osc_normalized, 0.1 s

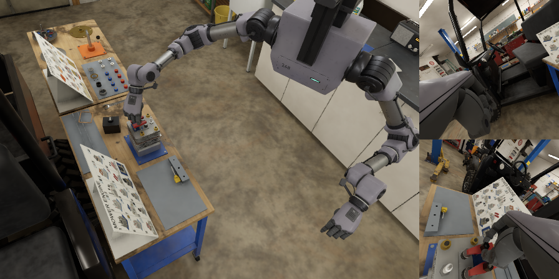R 434 -552 219, 0 0 -100, 89 45 0, 2, tips 15 34 123, 21 58 125, 5 43 72, -11 40 64, -27 38 58. L 436 359 280, 32 -14 -94, -94 9 -34, 0, tips 21 -44 80, 20 -47 125, 5 -44 74, -11 -40 66, -27 -37 60. Base. Camera 1036 167 1256, -55 -30 -78, -57 82 9

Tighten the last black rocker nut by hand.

[-0.001, -0.003, -0.001, -0.002, 0.006, -0.027, 1.00, 0.000, 0.000, 0.000, 0.000, 0.000, 0.000, 0.000, 0.000, -0.011, 0.000, 0.000, -0.009, 0.000, 0.000, -0.008, 0.000, 0.000, 0.000, 0.000, 0.000, 0.000, 1.00, 0.000, 0.000, 0.000, 0.000, 0.000, 0.000, 0.000, 0.000, 0.000, 0.000, 0.000, 0.000, 0.000, 0.000, 0.000, 0.000, 0.000, 0.000]
